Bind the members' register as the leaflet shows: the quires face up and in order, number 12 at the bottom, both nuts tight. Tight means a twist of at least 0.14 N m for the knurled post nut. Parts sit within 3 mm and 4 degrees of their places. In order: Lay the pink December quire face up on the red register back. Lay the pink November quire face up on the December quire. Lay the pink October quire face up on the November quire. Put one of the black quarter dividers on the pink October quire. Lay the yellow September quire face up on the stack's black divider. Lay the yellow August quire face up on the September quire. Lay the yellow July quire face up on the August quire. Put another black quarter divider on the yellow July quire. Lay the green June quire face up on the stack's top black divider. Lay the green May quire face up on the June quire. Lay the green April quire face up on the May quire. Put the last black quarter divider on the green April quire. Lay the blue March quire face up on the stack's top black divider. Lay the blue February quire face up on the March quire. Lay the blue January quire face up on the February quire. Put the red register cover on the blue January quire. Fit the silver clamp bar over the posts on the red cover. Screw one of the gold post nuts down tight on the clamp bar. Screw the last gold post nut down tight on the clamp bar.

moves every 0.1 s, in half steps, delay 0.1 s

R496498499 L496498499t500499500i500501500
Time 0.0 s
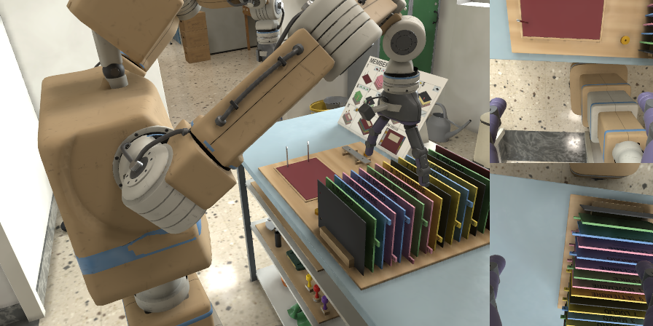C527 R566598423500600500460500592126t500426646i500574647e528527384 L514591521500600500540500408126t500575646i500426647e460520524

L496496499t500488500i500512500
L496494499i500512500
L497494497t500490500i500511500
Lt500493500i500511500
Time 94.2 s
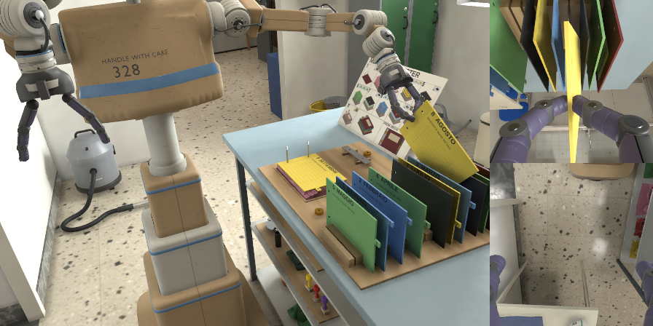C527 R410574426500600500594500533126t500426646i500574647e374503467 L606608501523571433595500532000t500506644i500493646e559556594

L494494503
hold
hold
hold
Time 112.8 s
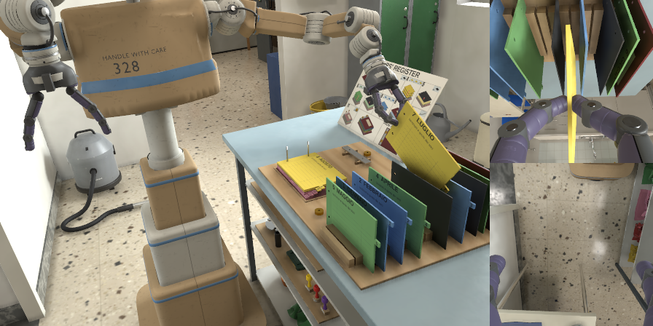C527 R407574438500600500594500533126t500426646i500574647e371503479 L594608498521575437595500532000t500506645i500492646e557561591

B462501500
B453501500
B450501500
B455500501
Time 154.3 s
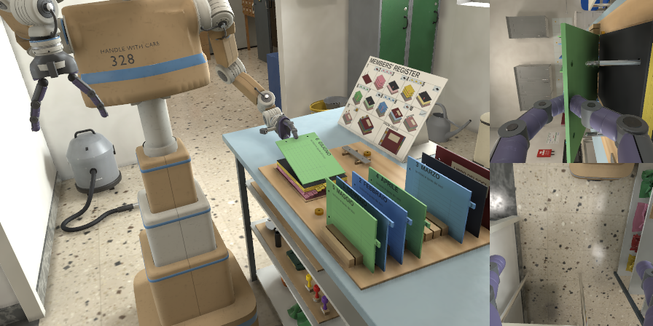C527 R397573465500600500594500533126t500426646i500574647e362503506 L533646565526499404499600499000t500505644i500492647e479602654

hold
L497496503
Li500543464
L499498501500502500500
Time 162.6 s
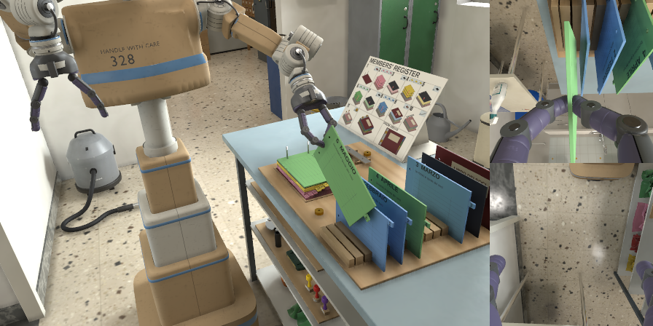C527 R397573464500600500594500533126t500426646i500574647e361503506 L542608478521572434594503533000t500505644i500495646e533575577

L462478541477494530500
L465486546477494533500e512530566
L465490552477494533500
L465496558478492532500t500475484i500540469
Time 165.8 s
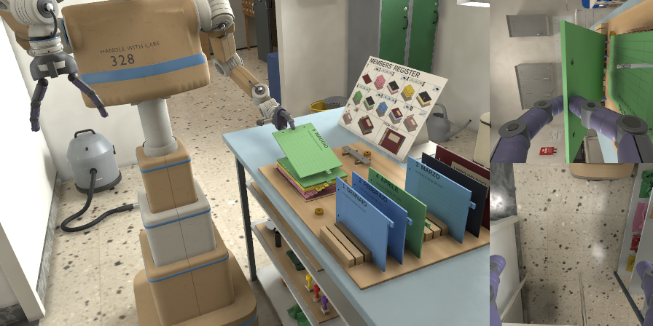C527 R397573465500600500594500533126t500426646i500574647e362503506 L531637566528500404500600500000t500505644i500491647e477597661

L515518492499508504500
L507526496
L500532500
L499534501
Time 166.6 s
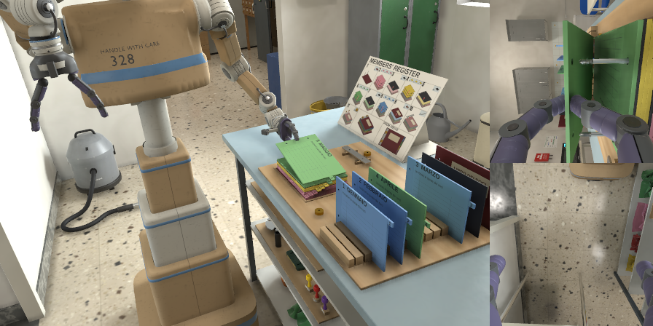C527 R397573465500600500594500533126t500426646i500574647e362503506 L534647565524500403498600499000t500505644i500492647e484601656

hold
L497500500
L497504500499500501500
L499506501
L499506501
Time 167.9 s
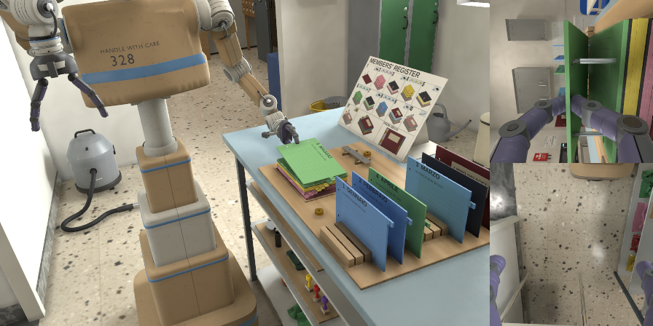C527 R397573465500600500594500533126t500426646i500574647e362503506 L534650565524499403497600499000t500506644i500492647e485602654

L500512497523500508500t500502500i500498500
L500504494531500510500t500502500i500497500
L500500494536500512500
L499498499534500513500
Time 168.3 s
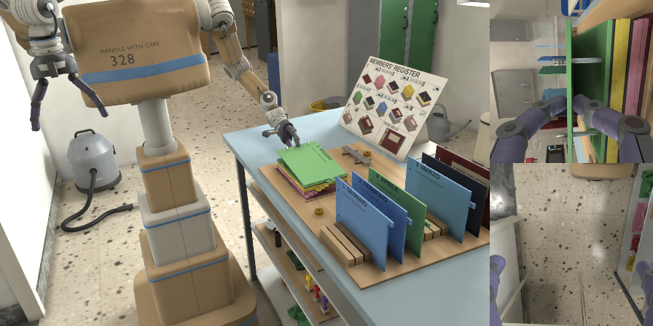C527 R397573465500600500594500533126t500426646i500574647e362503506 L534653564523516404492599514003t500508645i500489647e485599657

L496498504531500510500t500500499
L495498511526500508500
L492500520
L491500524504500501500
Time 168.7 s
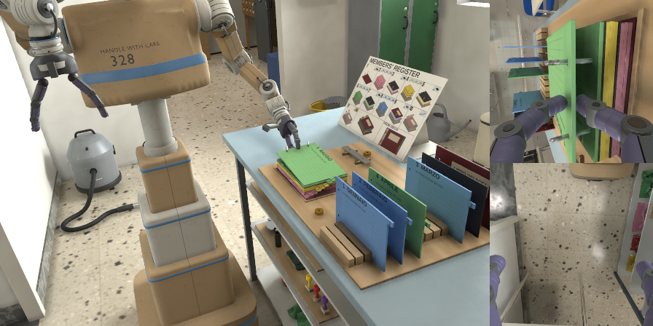C527 R397574465500600500594500533126t500426646i500574647e362503506 L534654565521538410485592536005t500510645i500488647e486595662

L492494523e486494509
L495482517e490492510
L503462506501502499500t500500501
L517440494504506493500t500501501
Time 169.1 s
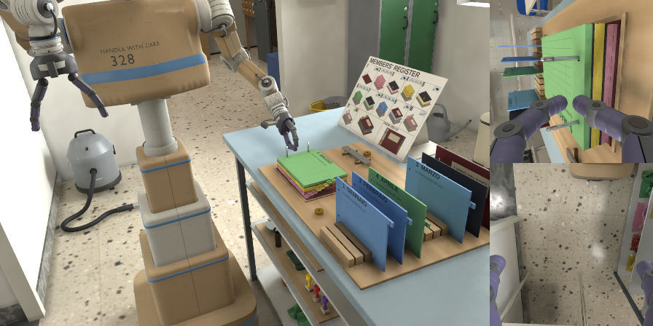C527 R397573465500600500594500533126t500426646i500574647e362503506 L533653569521540411484591538005t500509644i500488647e484593665

L533422479511514485500t500502501
L546414469518520478500t500502501
L552422459523526472500
L555434453527532468500
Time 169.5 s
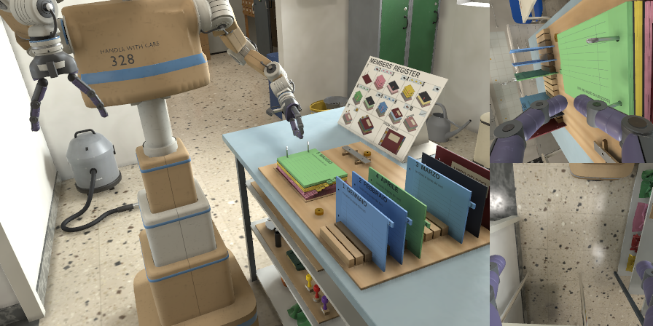C527 R397573465500600500594500533126t500426646i500574647e362503506 L539639565517546413497589546006t500511646i500488647e495586668

L558448444527534465500
L556460437524534465500
L556472429523534464500
L553484423521534463500
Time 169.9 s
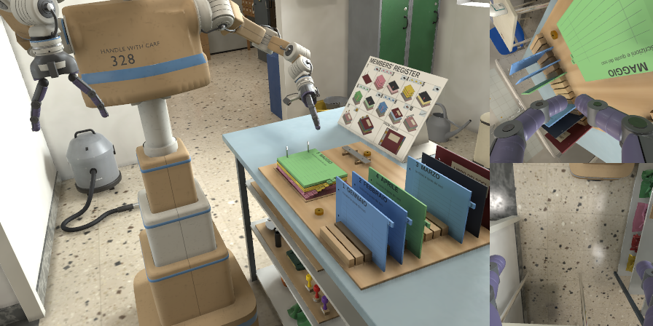C527 R397573465500600500594500533126t500426646i500574647e362503506 L552629554509559419529576558007t500512646i500488647e521577660

L545498419517534461500
L537512420514532461500
L532522425513528460500
L526528431510526460500
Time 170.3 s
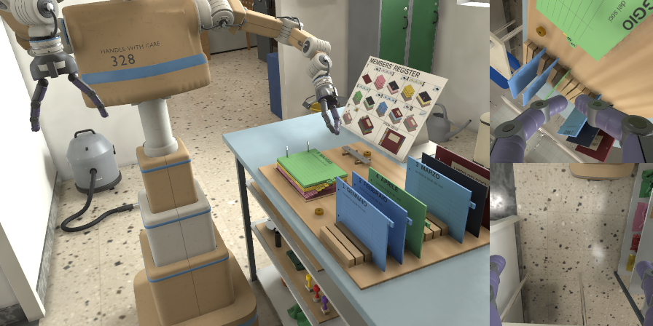C527 R397573464500600500594500533126t500426646i500574647e362503506 L562629536507567426562555556007t500512646i500488647e539568640

L515540429507526460500
L502552425506526456500
L492558427506524453500
L482558437504522455500
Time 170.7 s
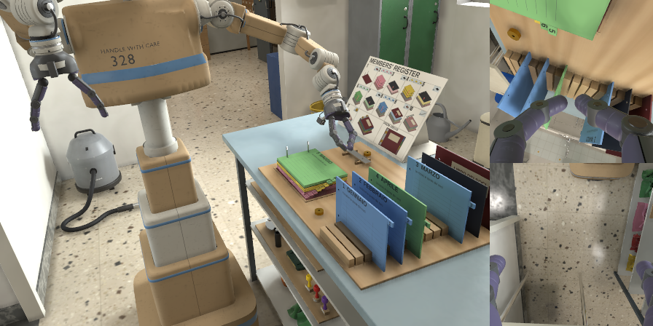C527 R397573464500600500594500533126t500426646i500574647e362503506 L568637522514568428585530545007t500512646i500488647e541575624

L476550456503518462500
L474542478500512470500
L476530494501506482500
L483514501500502492500
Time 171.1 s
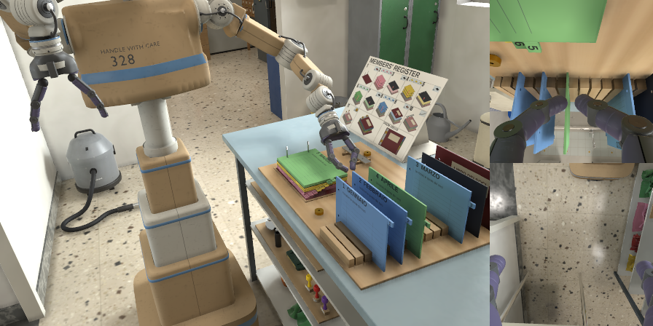C527 R397573464500600500594500533126t500426646i500574647e361503506 L565648512523565428594503533007t500512646i500488647e536585616

hold
hold
hold
hold
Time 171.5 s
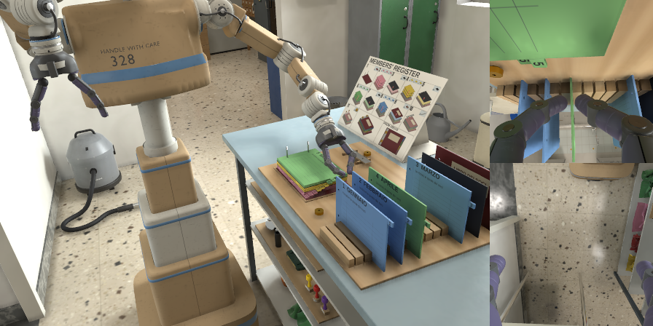C527 R397573464500600500594500533126t500426646i500574647e362503506 L564651512525564428595500532007t500512646i500488647e535587616

hold
hold
L494496500
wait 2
L499496501
hold
B506500500
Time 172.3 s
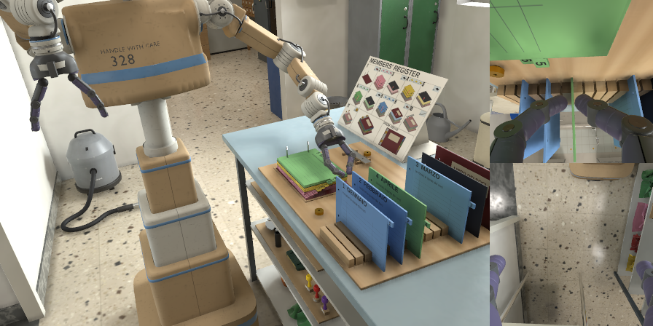C527 R397573464500600500594500533126t500426646i500574647e362503506 L563651511525564427595500532007t500512646i500488647e535587615

B515500500
B524500500
L498498496 B530499500
B533499500
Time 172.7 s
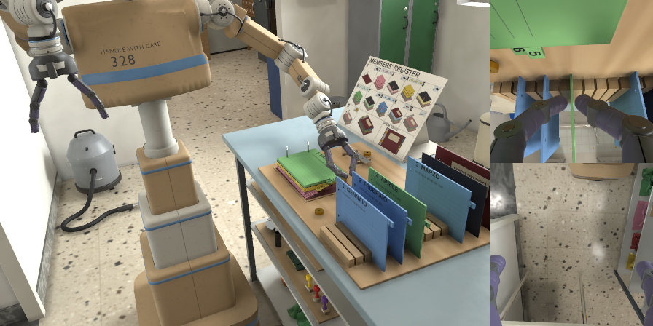C527 R399573460500600500594500533126t500426646i500574647e364503501 L565650506525564427595500532007t500512646i500488647e537587609

B532499500
B526500500
B517500500
hold
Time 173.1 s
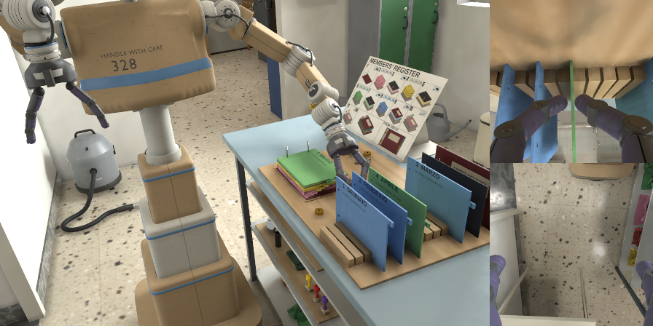C527 R403574446500600500594500533126t500426646i500574647e367503489 L569651493525564428595500532007t500512646i500488647e541587598

hold
hold
hold
hold
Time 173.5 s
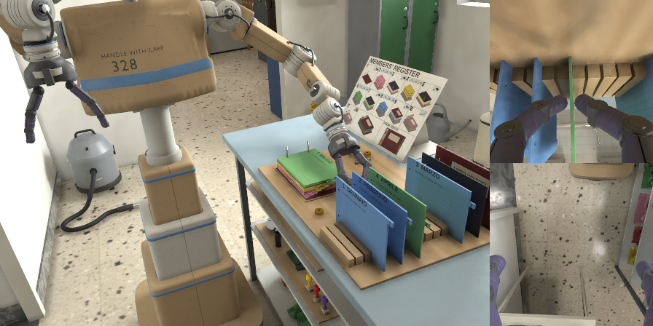C527 R403573446500600500594500533126t500426646i500574647e367503487 L570650493525564427595500532007t500512646i500488647e542587597

hold
hold
hold
hold
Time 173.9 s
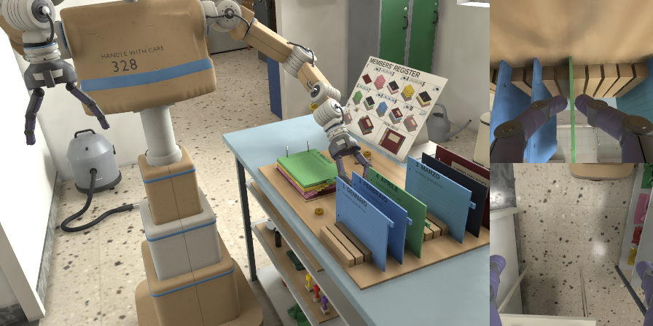C527 R404573445500600500594500533126t500426646i500574647e368503487 L570651492525564427595500532007t500512646i500488647e542587596

hold
L501496487
L506496476
L506496470
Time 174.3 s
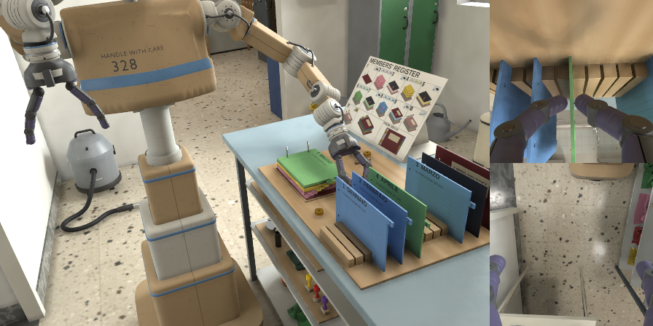C527 R404573445500600500594500533126t500426646i500574647e368503487 L570650492525564427595500532007t500512646i500488647e541587596

L506496473
L505494477
L504494481
L502494486
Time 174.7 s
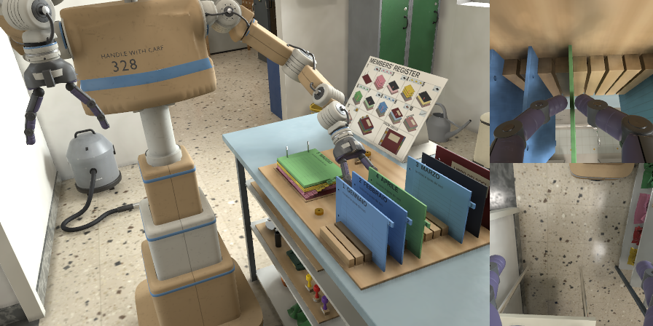C527 R404573445500600500594500533126t500426646i500574647e368503487 L572651485524564427595500532007t500512646i500488647e541588589

L501496490
L500496494
hold
hold
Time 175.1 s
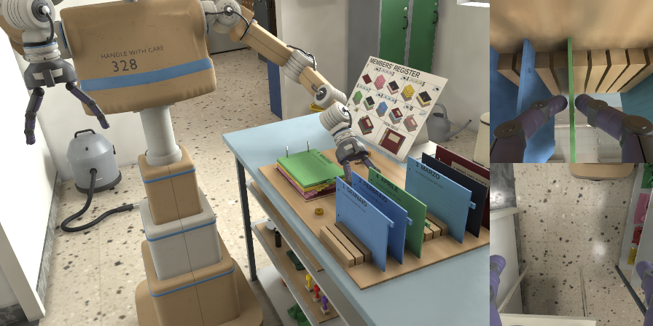C527 R404573445500600500594500533126t500426646i500574647e368503487 L573650483525564427595500532007t500512646i500488647e540588586

hold
Lt500495500i500506500
hold
L497496500t500495500i500506500
Lt500494497i500510495
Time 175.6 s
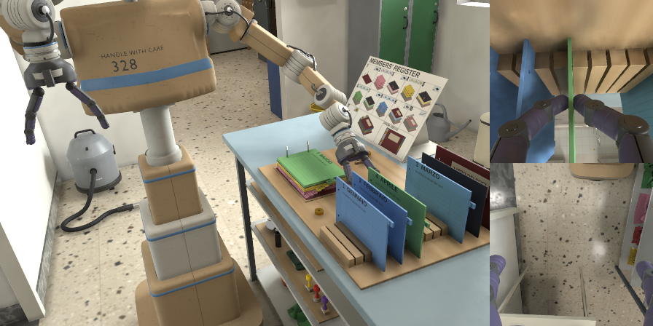C527 R404573445500600500594500533126t500426646i500574647e368503487 L573650483525564427595500532001t500509647i500491648e540589586

Lt500483490i500526484
Lt500473483i500539471
L497484503t500471481i500541468
L496464504503502500500t500471481i500541468
L496442507506500503500
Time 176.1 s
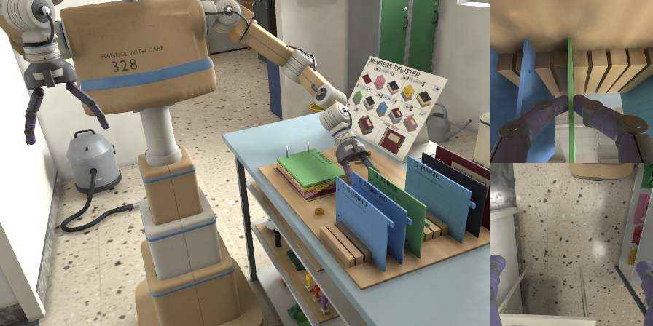C527 R404573445500600500594500533126t500426646i500574647e368503487 L573650482525564427595500532000t500507645i500493646e540588586

L496426507506500503500
L497414509509500503500
L496414507509500503500
L496422507506500503500
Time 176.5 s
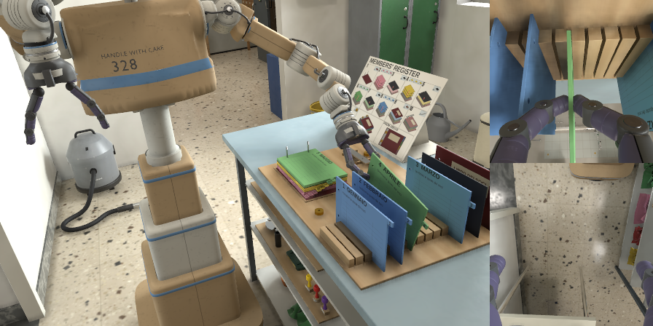C527 R404573445500600500594500533126t500426646i500574647e368503487 L573636484523568431595500532000t500507645i500493646e545582588

L496434507506500503500
L497444506t500475483i500538471
L496444504503500500500
L496446504
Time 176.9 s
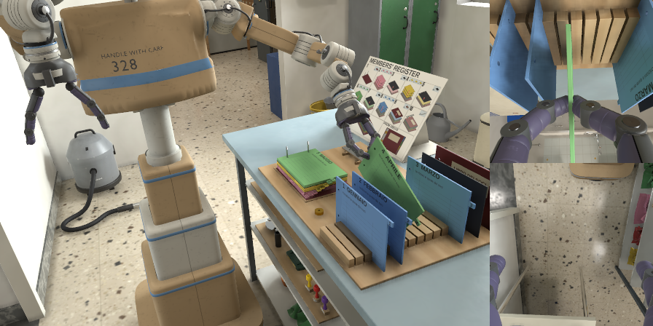C527 R404573445500600500594500533126t500426646i500574647e368503487 L572623485522571433595500532000t500504644i500495645e548576587

L495444506
L496446507
L496448507
L496462504
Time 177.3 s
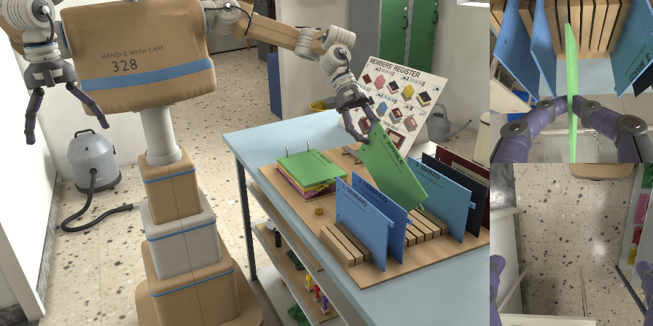C527 R404573445500600500594500533126t500426646i500574647e368503487 L572612486523572434595500532000t500505644i500494646e550571586

hold
Li500540469
L496496502
hold
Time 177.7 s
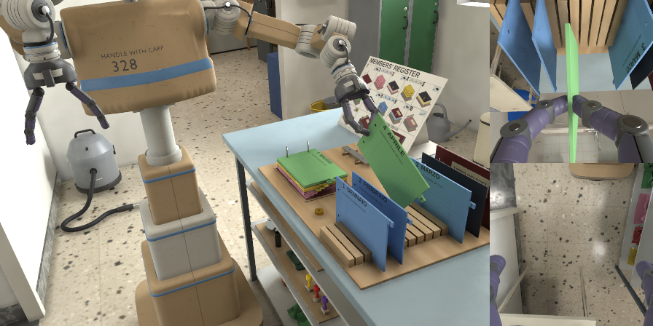C527 R404573445500600500594500533126t500426646i500574647e368503487 L572608486523572434595500532000t500506645i500494646e551569586

B496500500
B483501500
B469502500
B459503500
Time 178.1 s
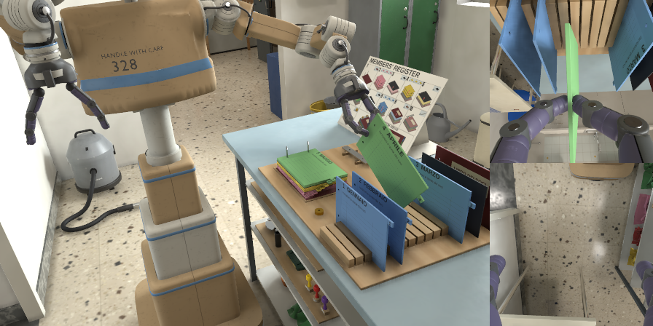C527 R403574447500600501594500533126t500426646i500574647e367503490 L571609488522572434595500532000t500506645i500493646e550569588

B460503500
B471502500
B485501500
hold
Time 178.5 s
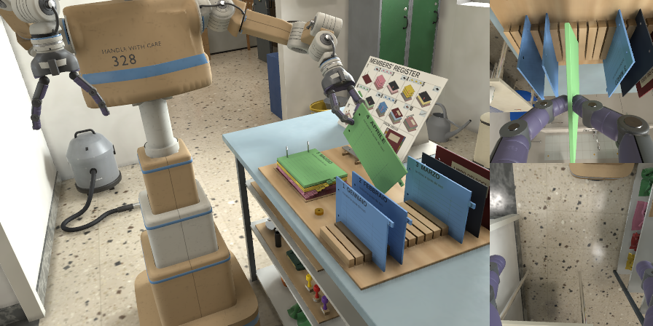C527 R398572465500600499594500533126t500426646i500574647e363503505 L566607506523571434595500532000t500506645i500493646e546569603

hold
hold
hold
hold
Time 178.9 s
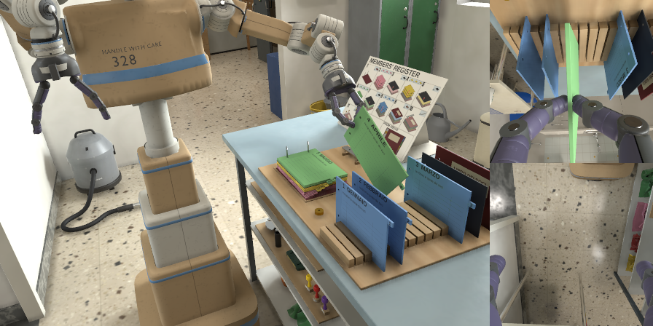C527 R399574462500600501594500533126t500426646i500574647e363503505 L567609503522572434595500532000t500506645i500493646e546569603

hold
hold
hold
hold
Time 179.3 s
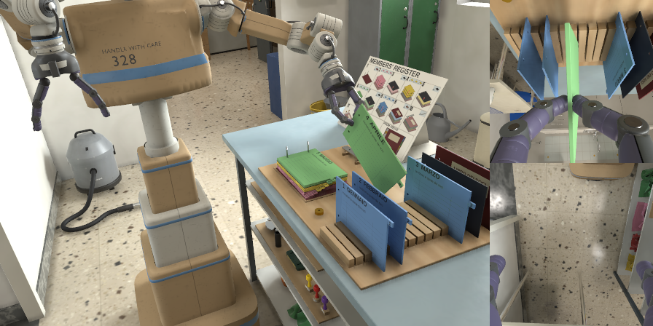C527 R398573464500600500594500533126t500426646i500574647e363503506 L567608505522572434595500532000t500506645i500493646e546569604

L496492504
L494478503497496506500
L493464502495494511500
L489464506491488519500
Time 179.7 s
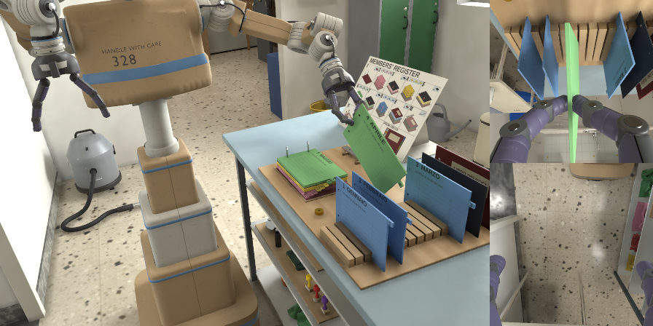C527 R399573464500600500594500533126t500426646i500574647e363503505 L567607505522572434594501533000t500506645i500493646e546569604

L484476518487484523500
L480486528485482525500
L477490533484480529500
L473496538481480529500
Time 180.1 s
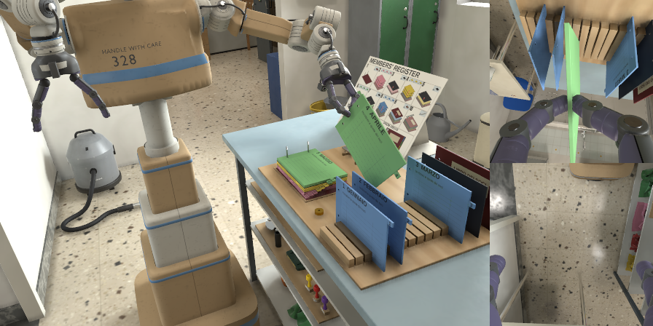C527 R399573464500600500594500533126t500426646i500574647e363503505 L564602507518569430589519542000t500506645i500493646e547568608

L472500542481480526500t500473483i500542467
L469504545481480526500
L465510546480482528500e481514573
L463514551478484526500e466540575
